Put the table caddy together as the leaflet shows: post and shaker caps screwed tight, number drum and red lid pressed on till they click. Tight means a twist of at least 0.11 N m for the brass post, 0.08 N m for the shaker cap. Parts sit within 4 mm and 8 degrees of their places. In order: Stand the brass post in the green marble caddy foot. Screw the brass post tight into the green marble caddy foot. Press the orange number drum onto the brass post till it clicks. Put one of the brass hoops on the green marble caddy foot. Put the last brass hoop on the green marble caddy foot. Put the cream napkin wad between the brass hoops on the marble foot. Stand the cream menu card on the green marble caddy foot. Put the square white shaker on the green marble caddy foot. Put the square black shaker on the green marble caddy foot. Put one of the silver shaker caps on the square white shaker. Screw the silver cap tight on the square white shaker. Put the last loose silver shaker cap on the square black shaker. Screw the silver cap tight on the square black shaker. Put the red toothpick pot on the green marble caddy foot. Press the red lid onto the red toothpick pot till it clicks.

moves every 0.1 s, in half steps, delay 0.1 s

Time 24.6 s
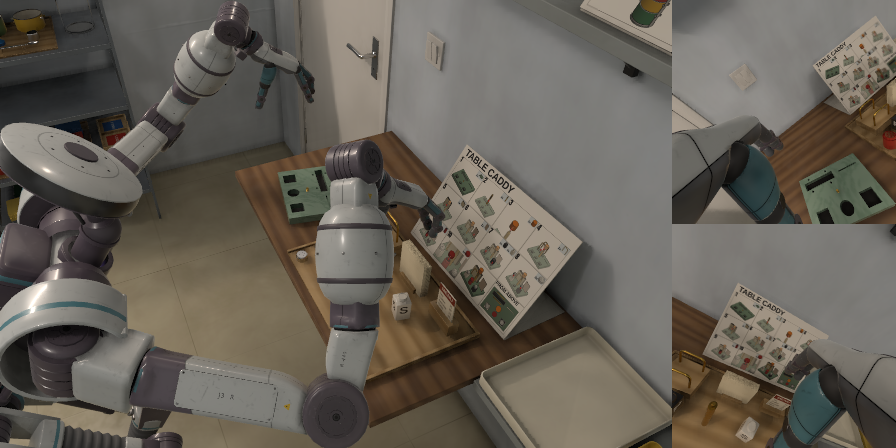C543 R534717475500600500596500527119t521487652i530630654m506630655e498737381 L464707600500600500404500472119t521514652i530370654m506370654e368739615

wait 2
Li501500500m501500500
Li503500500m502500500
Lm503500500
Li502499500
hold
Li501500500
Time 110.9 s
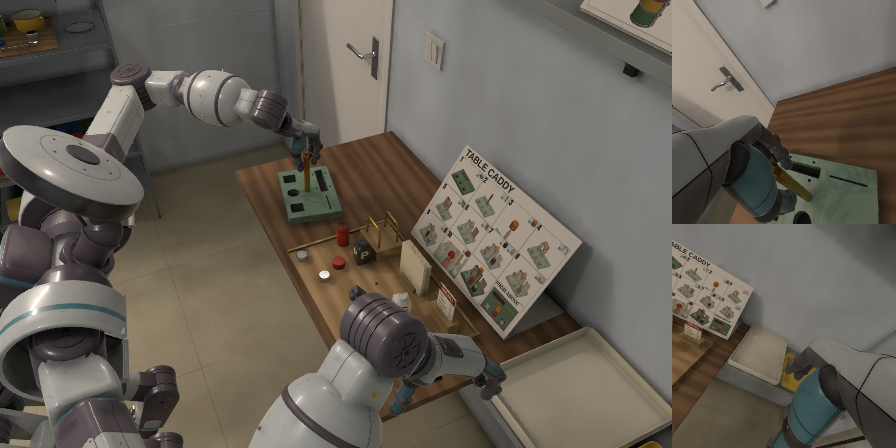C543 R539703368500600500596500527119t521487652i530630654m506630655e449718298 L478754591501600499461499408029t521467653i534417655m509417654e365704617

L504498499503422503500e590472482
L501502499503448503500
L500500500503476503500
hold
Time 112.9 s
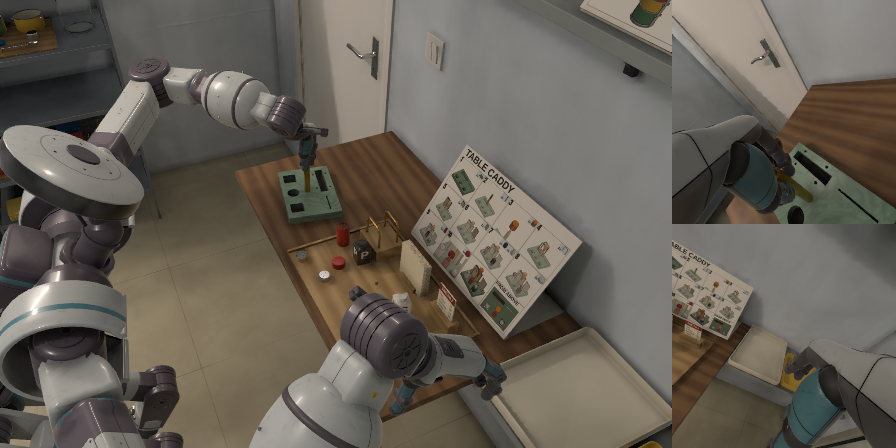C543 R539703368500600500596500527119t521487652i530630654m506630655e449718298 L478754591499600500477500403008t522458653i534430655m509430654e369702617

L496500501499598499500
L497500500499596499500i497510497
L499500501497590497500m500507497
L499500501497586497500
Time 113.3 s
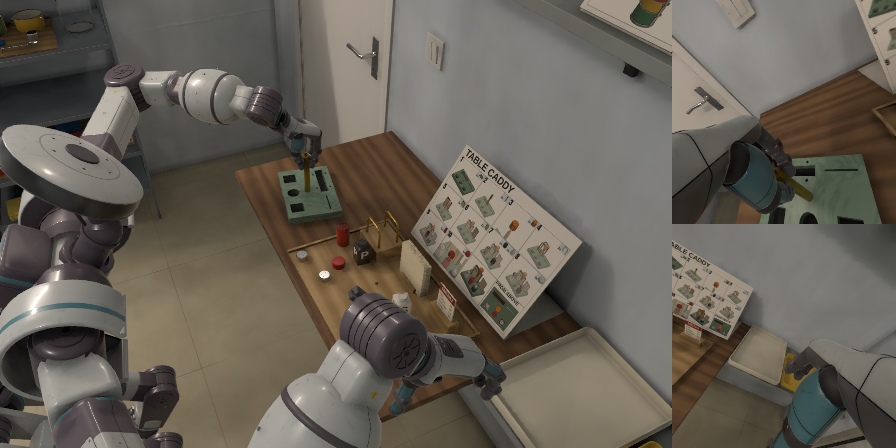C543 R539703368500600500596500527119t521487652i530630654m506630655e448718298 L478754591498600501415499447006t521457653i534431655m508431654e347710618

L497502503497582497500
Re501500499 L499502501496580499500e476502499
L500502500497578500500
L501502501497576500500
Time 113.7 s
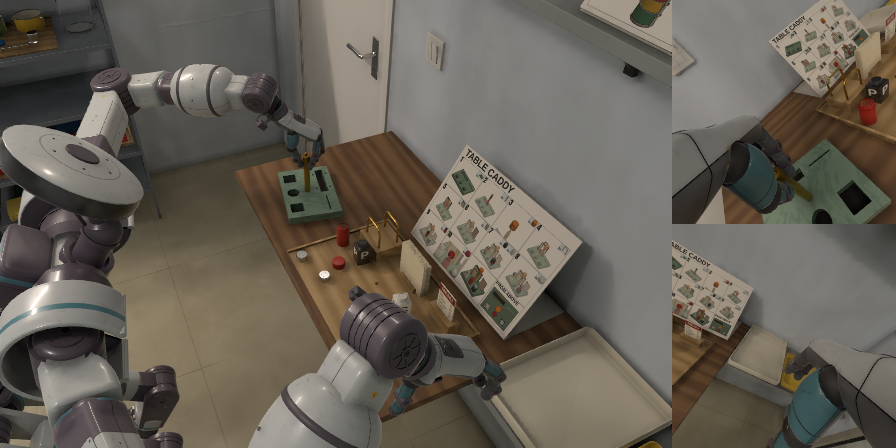C543 R539703368500600500596500527119t521487652i530630654m506630655e449718298 L478754591499600501400499504006t521457653i534431655m508430654e342711618

L500502503497576500500
L500500503497578500500
L500500503499582501500
L503500503499586501500e571484499
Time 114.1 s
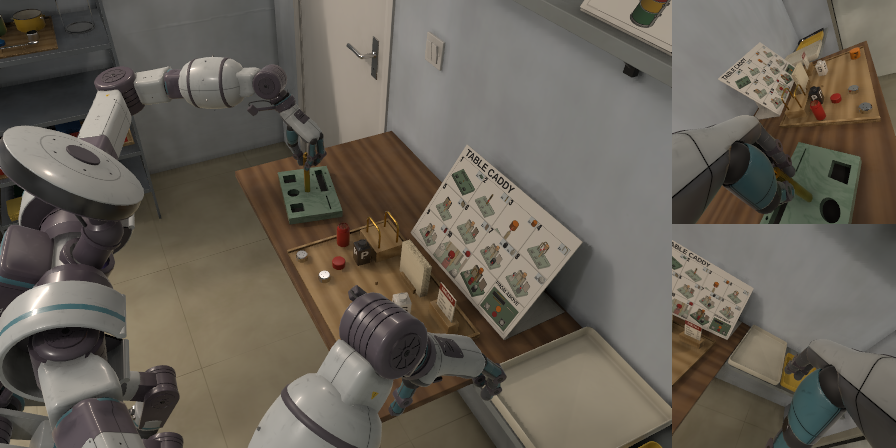C543 R539703368500600500596500527119t521487652i530630654m506630655e449718298 L478754591500600500419500558006t521457653i534431655m508430654e349711618

Re501504501 L503502503500592503500
L501500501500596503500
L501502501500598503500
L501502501500598503500e603484486
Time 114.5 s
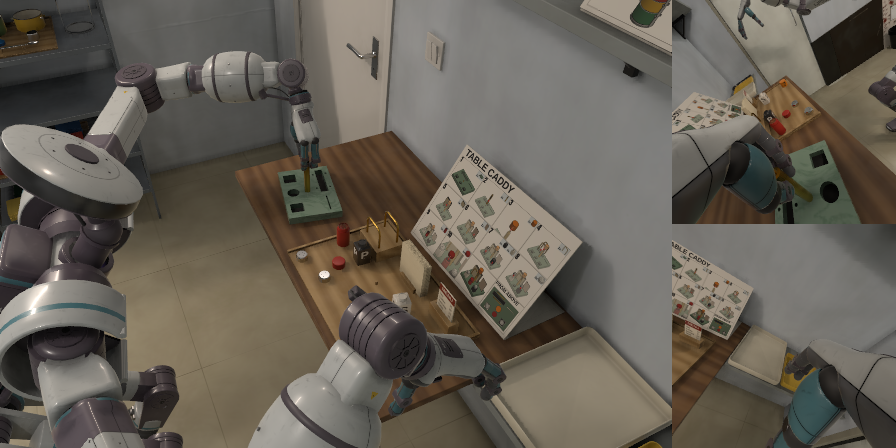C543 R539703368500600500596500527119t521487652i530630654m506630655e449718298 L478754591501600500475500597006t521457653i534431655m508430654e367708617

L501500501500584503500
L501500501501566504500
L500500500503538503500
L500500500
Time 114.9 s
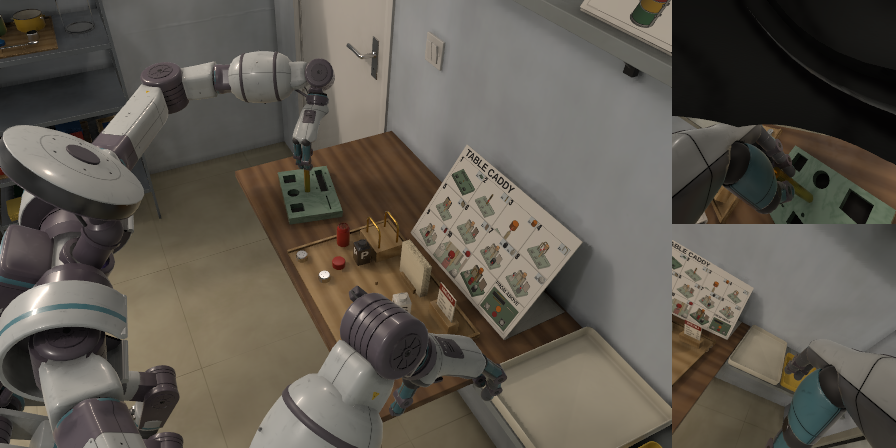C543 R539703368500600500596500527119t521487652i530630654m506630655e449718298 L478754591500600499530501595006t521457653i534431655m508431654e381706615

hold
Lt501489497i498509497m500505498
Lt501492498i499507498m500504499
L500500500501498501500t500497499i500502499m500501499
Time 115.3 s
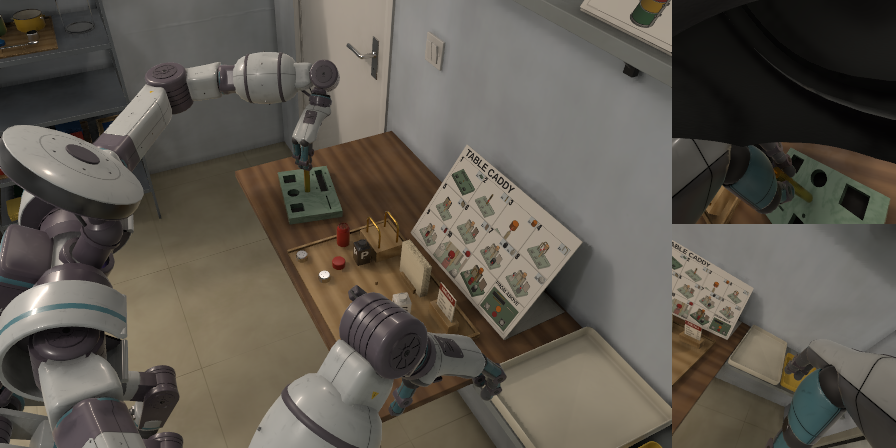C543 R539703368500600500596500527119t521487652i530630654m506630655e449718298 L478754591500600500532500595006t521457653i534431655m508431654e382706614

L500502500500496500500t500500499i500499500m500500499
L499502501500496500500t500500499i499499500m500499500
L499502501500494500500t500501500i499499500m500499500
L499502501500492500500i499499500m500499500
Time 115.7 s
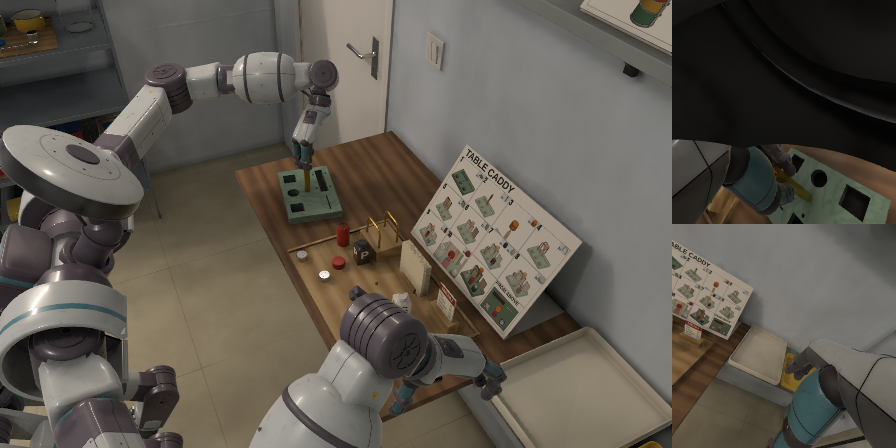C543 R539703368500600500596500527119t521487652i530630654m506630655e449718298 L478754591500600500530500596009t521459653i534430656m508429654e381706615

L499502501500484500500t500503500i500497500m500497500
L500500500500464500500t500505500i500490500m500492500
L500500500500444500500t500508500i500486500m500487500e444502512
L499500501501420499500i499490498
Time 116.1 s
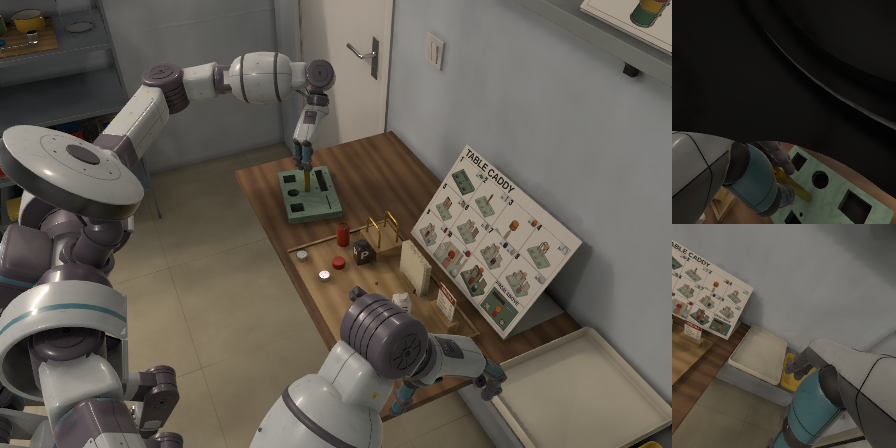C543 R539704368500600500596500527119t521487652i530630654m506630655e449718298 L478754591499600500510500599019t521463653i534423656m508424654e375707616

L497498500500402497500t501503500i500497499m501496501
L496498501500398497500e391512511
Re500502500 L497498500499402496500
L499498499499408496500i500501500m500501500
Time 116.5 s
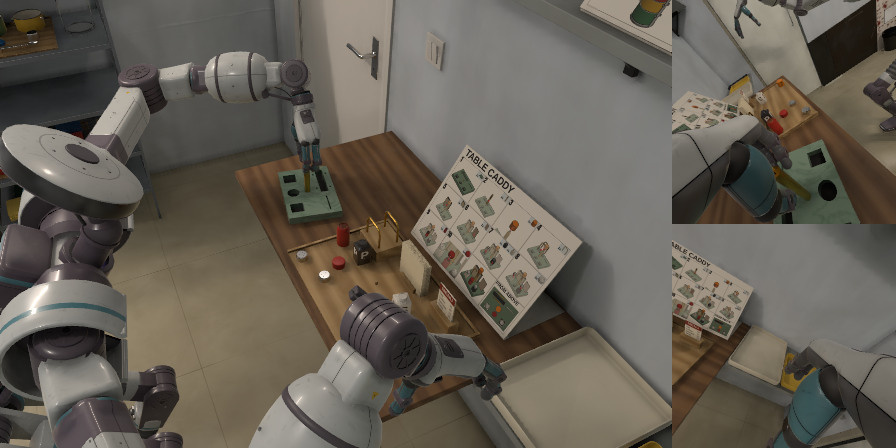C543 R539703368500600500596500527119t521487652i530630654m506630655e449718298 L478754592498600501444498583030t521467653i534417655m509417655e354709618

L499500499499416496500
L500498497500420497500
L499500499500422497500
L499500499501424496500
